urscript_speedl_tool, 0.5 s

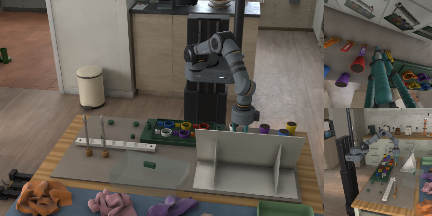R 337 1084 1599, 0 100 0, -65 0 -76, 24. Base. Camera 1141, -1 48 88, 100 2 0

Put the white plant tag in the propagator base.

speedl(in_tool([0.000, 0.000, 0.003, 0.00, 0.00, 0.00]), a=5)
rq_move(242)
set_base([0.000, 0.000, 0.000])
